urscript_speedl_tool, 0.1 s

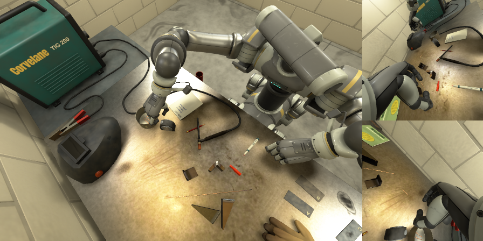R -124 528 257, 0 100 0, -64 0 -77, 12, tips 14 22 90, 15 56 91, 5 36 62, -9 34 55, -18 33 50. L 254 524 122, 0 100 0, 100 0 -3, 17, tips 14 -17 91, 14 -58 91, 5 -36 63, -9 -34 56, -18 -33 50. Camera 745, -8 90 42, 100 9 0

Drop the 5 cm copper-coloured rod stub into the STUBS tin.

speedl(in_tool([0.031, 0.186, 0.128, 0.01, -0.01, -0.07]), a=5) # right
rq_move(211) # right
set_thumb([0.008, 0.031, -0.003]) # right
set_index([0.000, 0.000, 0.000]) # right
set_middle([0.000, 0.000, 0.000]) # right
set_ring([0.000, 0.000, 0.000]) # right
set_little([0.000, 0.000, 0.000]) # right
speedl(in_tool([-0.008, -0.032, 0.033, 0.01, 0.01, 0.66]), a=5) # left
rq_move(217) # left
set_thumb([0.000, -0.002, -0.010]) # left
set_index([0.015, 0.037, -0.010]) # left
set_middle([0.002, -0.001, -0.013]) # left
set_ring([0.000, 0.000, 0.000]) # left
set_little([-0.002, 0.000, -0.009]) # left
